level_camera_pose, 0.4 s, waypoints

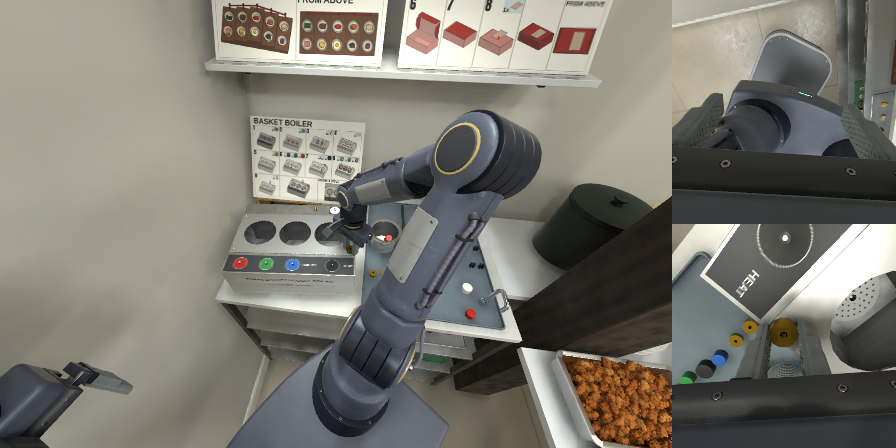R 46 605 441, 0 100 0, -73 0 69, 25. L -312 383 -3, 0 100 0, 40 0 92, 110. Base. Head -47 48. Camera 765, 0 74 67, 100 0 0
R512651360500600500427500569025 L422596249500600500540500592110 B500500500 E500500

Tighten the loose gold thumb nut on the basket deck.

R512651360500600500480500598013
